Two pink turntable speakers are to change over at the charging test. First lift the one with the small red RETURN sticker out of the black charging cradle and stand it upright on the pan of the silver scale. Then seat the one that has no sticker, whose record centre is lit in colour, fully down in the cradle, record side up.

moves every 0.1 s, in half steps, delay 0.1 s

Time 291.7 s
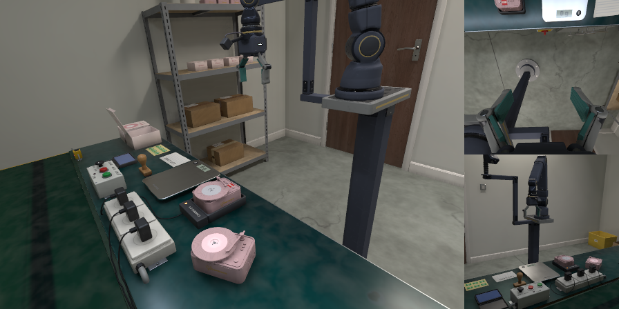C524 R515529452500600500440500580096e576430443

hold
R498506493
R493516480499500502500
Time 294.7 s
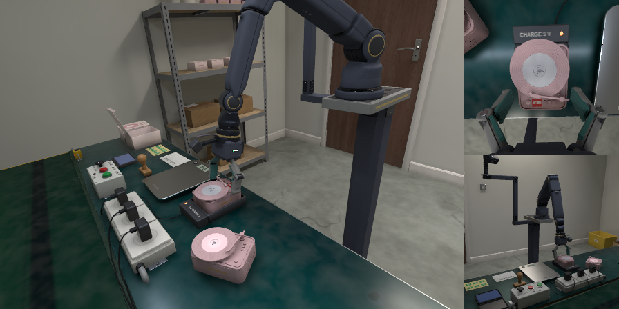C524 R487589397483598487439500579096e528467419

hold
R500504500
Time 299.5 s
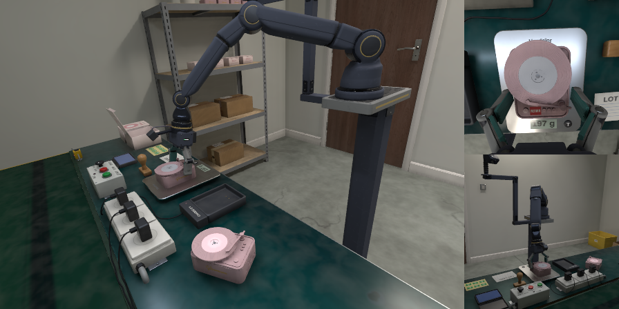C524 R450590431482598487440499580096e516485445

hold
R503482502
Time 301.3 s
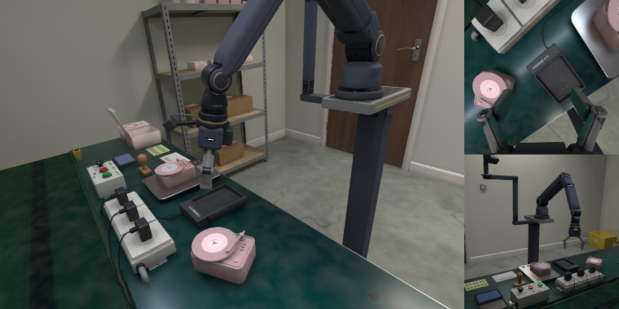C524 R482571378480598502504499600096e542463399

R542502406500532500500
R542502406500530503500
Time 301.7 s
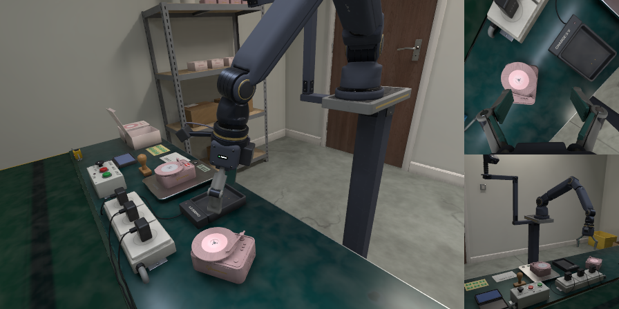C524 R493572354480598507530499595096e555471380

R533516422499516502500
R520524445500510500500
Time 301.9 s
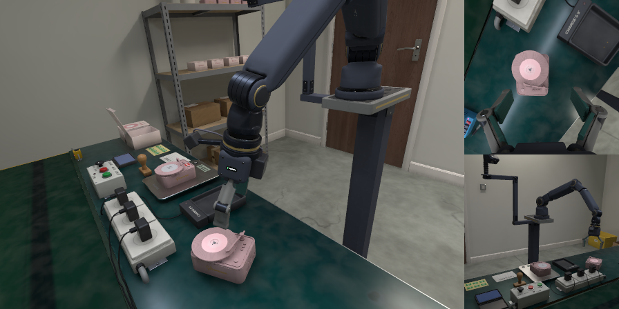C524 R497573345480598508537500593096e558476376

R510526470500506500500
R504516488
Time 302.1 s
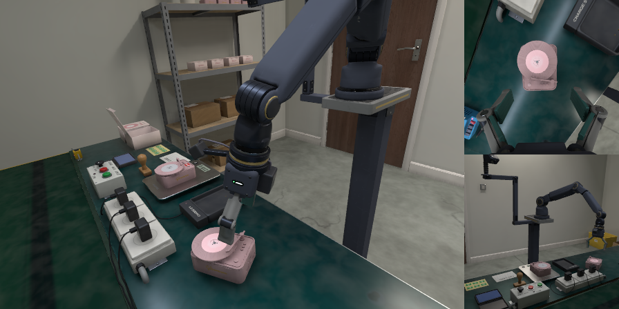C524 R498576342480598509539499592096e559478375

hold
R500500500
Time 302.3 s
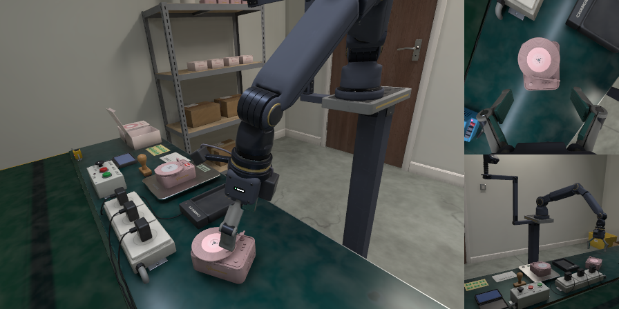C524 R498577341480598509539499592096e559480373

hold
R498502499
R496514502
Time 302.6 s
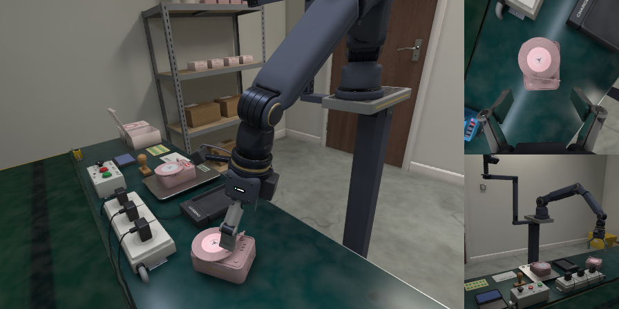C524 R498577341480598509539500592096e559480374

R492528504
R486542505
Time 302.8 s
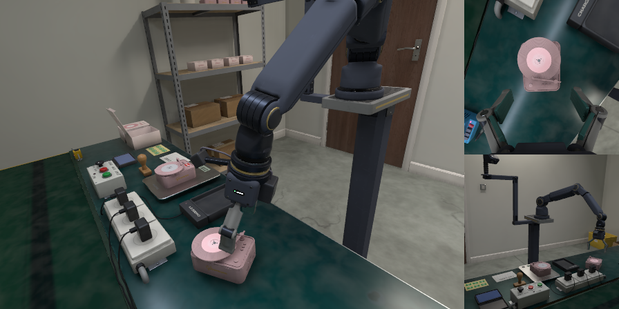C524 R497579341480598509539500592096e558481373

R485554507
R488552506
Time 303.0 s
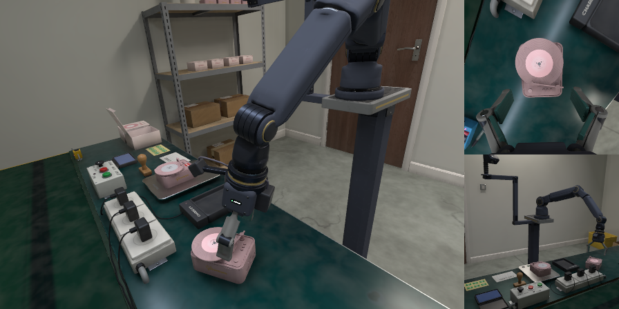C524 R495586342480598509539499592096e556487373

R490544503
R492534501
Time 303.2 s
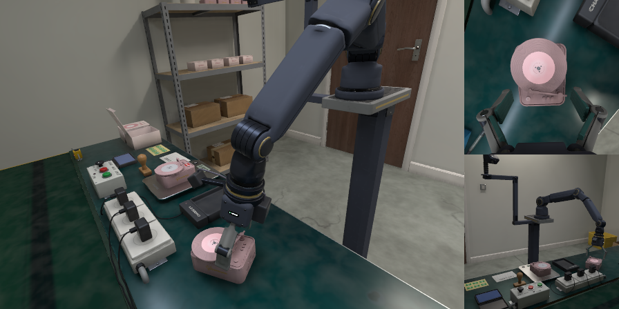C524 R495590342480598509539499592096e555489373

R493526500
R497514500
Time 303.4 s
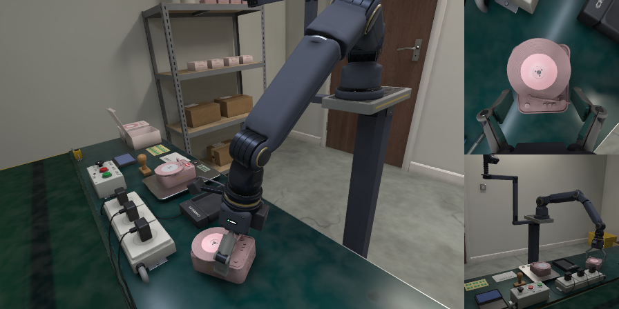C524 R494594342480598509539499592096e553494372

R500504500
hold
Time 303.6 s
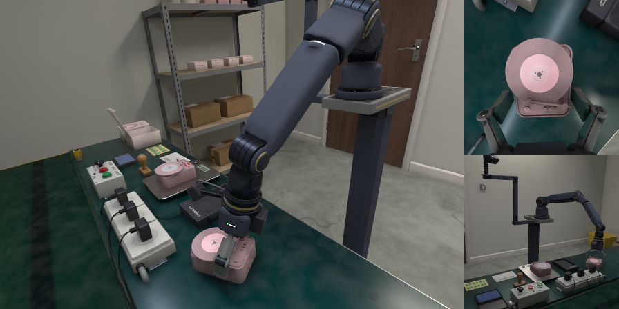C524 R493595342480598509539500592096e553494372

R500500500500502500478
hold
hold
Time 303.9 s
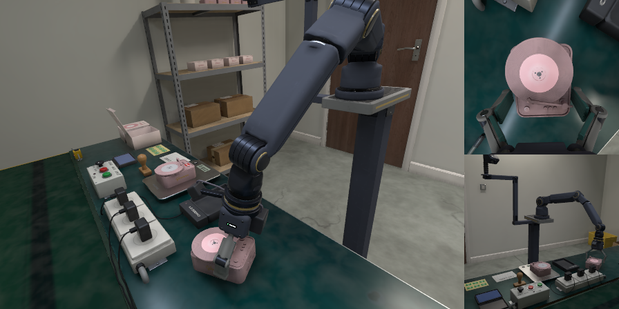C524 R493595342480598509540500592096e553494372

hold
hold
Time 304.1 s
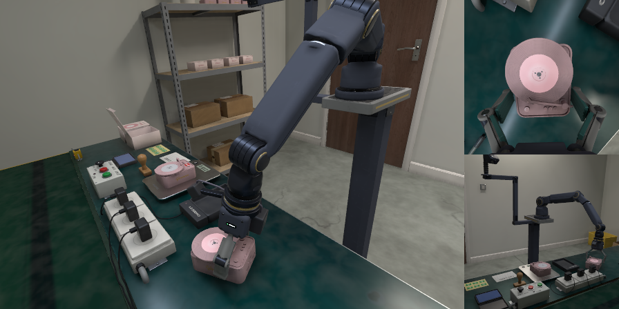C524 R493595342480598509540500592092e553494372

hold
hold
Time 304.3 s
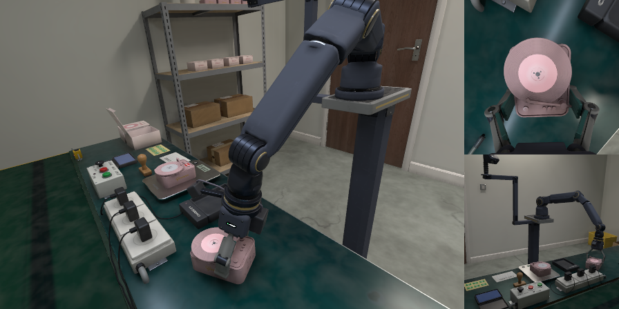C524 R494595343480598510540499592085e553494372

hold
hold
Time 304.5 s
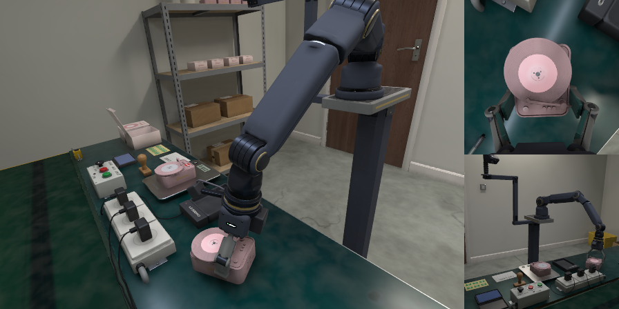C524 R493595343480598510540499592085e553494372

hold
R500490500
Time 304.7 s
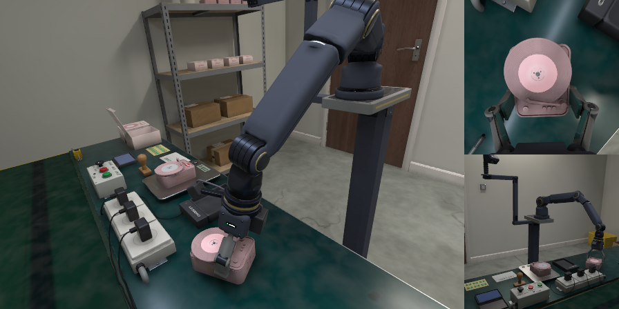C524 R493595343480598509540499592085e553494372

R502478501
R500462500
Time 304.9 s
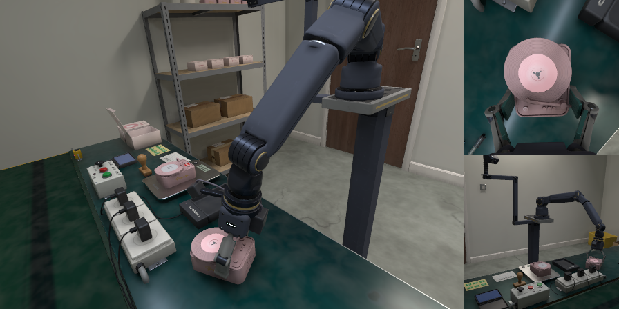C524 R494593343480598509540500592085e553492373

R501452498
R501458498
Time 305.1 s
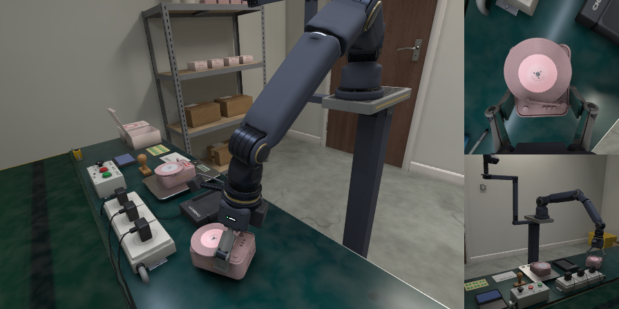C524 R494590343480598509540500592085e554490373

R498470499
R498484499
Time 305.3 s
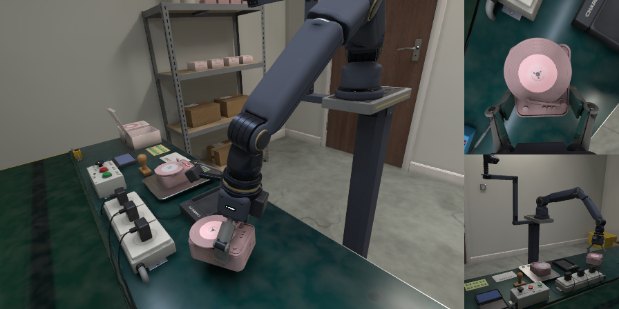C524 R494585342480598509540500592085e555487373

R500494500
hold
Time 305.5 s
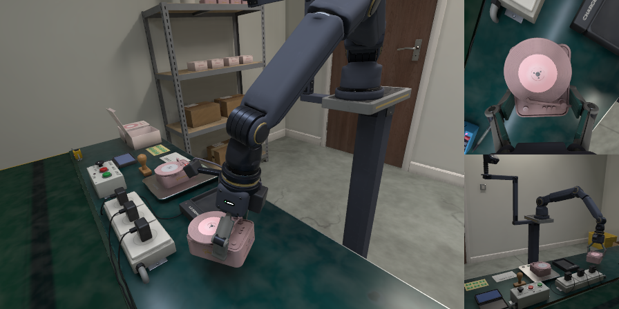C524 R494584342480598509540500592085e555486374

hold
R498496513499496502500
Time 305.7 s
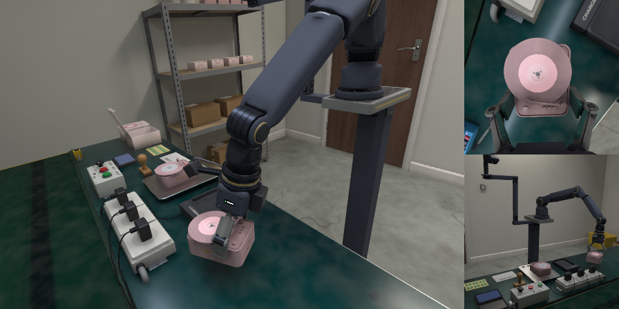C524 R494583342480598509540500592085e555486374

R496496529499490502500
R494494548500480500500
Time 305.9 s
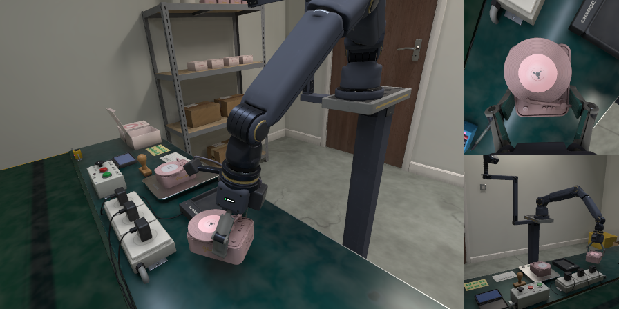C524 R493583346479598508537500593085e554483375

R494494565503466500500
R494494580503452500500
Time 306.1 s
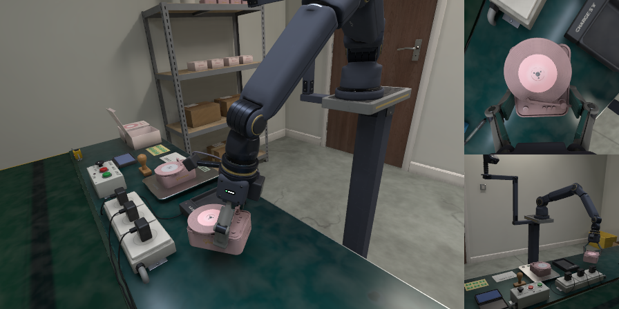C524 R493583351479597506528500596085e554480376

R492492586501440498500
R489490589501434498500
